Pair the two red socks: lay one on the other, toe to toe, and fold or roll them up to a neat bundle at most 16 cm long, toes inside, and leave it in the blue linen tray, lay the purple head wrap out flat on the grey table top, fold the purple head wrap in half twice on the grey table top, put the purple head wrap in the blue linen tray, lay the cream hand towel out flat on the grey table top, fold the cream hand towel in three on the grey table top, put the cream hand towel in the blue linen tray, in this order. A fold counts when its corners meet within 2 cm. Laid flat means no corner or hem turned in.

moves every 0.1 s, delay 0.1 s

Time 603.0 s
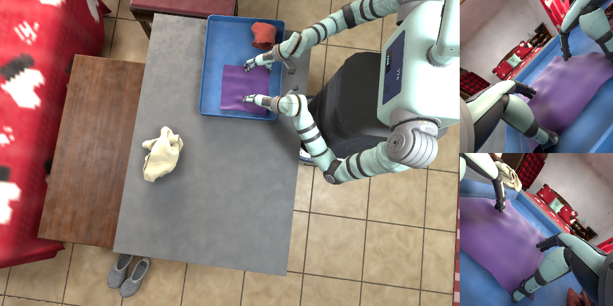C584 R523805373484598489401484505081t513489603i518588605m503589605e613782418 L523802337483598512596519478081t513506603i518411604m504411605e593782266

Rt499500500
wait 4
L500500499
hold
L500499498
L500500497
L500500497
L500500496t499500500
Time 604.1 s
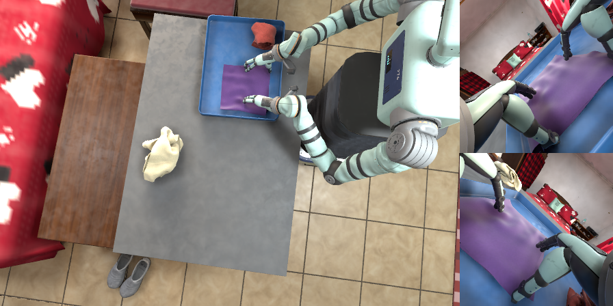C584 R523805373484598489401484505081t513489603i518588605m503589605e613782418 L522802336483598512596519478081t514506603i518411604m504411605e593782266

Rt499501500 L500500496
L500499496
L499500496t498500500
L499500497
Lt497500500
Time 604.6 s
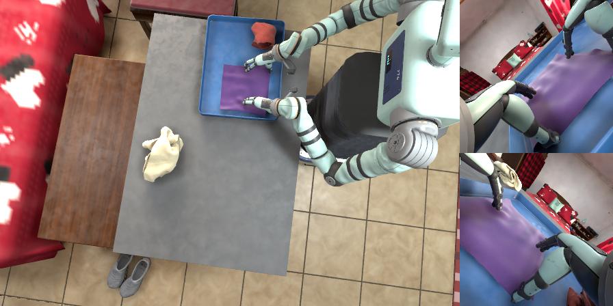C584 R523805373484598489401484505081t513489603i518588605m503589605e613782418 L522802335484598512596519478081t515506603i518411604m504411605e593782264

L500499498
hold
hold
Rt499502501 Lt498500500
hold
hold
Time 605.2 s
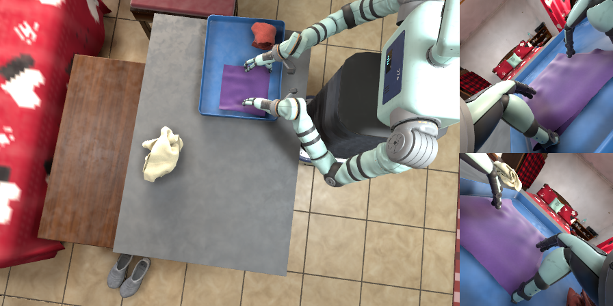C584 R523805373484598489401484505081t513489603i518588605m503589605e613782418 L522802334483598512596519478081t514506603i518411604m504411605e593781264

hold
Lt498500500
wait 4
Rt498502500
hold
hold
hold
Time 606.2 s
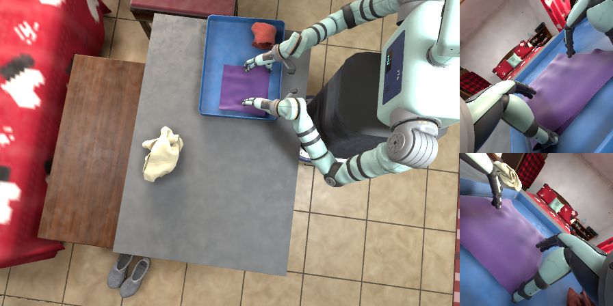C584 R523805373484598489401484505081t512489603i518588605m503589605e613782418 L522802334483598512596519478081t513506603i518411604m504411605e593781264

hold
hold
Rt499502500
Rt500502500
Rt500502500
Rt500502500
Rt500503500
Rt500504501
Rt500504501
Lt499500500
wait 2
Rt501502500
hold
Lt500500499
Lt500500499
Lt501500500
hold
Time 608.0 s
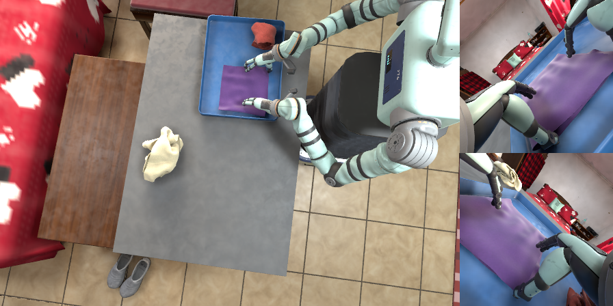C584 R523805373484598489401484505081t513494603i518588605m503589605e613782418 L522802334483598512596519478081t513506602i518411604m504411605e593781264

L501499500t500500501
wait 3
L501500499
L501500498t501501500
L500500497499499501500
L500500497
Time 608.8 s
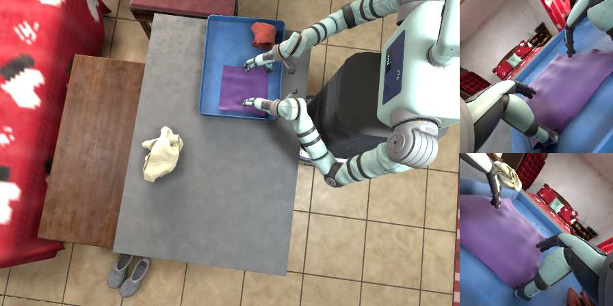C584 R523805373484598489401484505081t513494603i518588605m503589605e613782418 L522802333483598512596519478081t514505603i518411604m504411605e594781264

L501500498499500501500
L501500498t498501499
L501500498
hold
Rt500501501 Lt497500500
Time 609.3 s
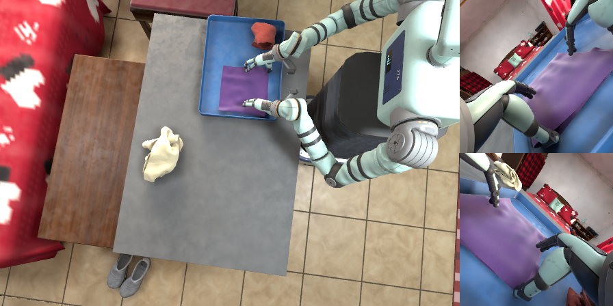C584 R523805373484598489401484505081t513494603i518588605m503589605e613782418 L522802332483598510596519479081t515506603i518411604m504411605e594782263

hold
hold
hold
Rt500501500
Rt500500499 Lt497500500
hold
Rt500501500
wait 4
Lt499501500
hold
hold
hold
